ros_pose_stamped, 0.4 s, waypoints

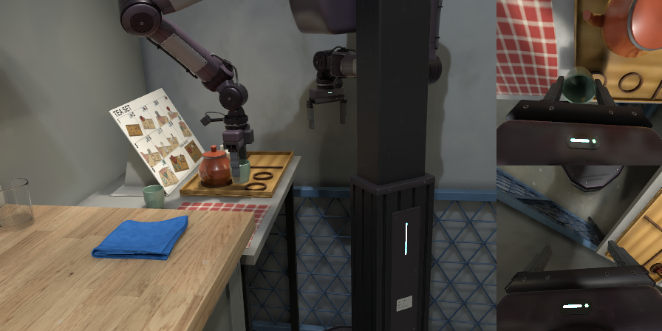R 421 -137 132, 0 0 -100, 0 100 0, 110. L 248 252 85, 0 0 -100, 78 -62 0, 58. Base. Camera -1028 701 515, 89 -33 -30, -37 -93 -7
right_pose: {position: {x: 0.4215, y: -0.1374, z: 0.1315}, orientation: {x: 0.000, y: -1.000, z: 0.001, w: 0.001}}
right_gripper: {position: 0.1100}
left_pose: {position: {x: 0.2479, y: 0.2520, z: 0.0851}, orientation: {x: 0.901, y: 0.435, z: -0.003, w: 0.001}}
left_gripper: {position: 0.0577}
base: {forward: 0.0000, left: 0.0000, turn_left: 0.000}

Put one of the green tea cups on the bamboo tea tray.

right_pose: {position: {x: 0.4216, y: -0.1378, z: 0.1314}, orientation: {x: 0.000, y: -1.000, z: 0.001, w: 0.001}}
left_pose: {position: {x: 0.2556, y: 0.1938, z: 0.0829}, orientation: {x: 0.932, y: 0.363, z: 0.001, w: 0.002}}
left_gripper: {position: 0.0479}
base: {forward: 0.0001, left: 0.0000, turn_left: 0.000}
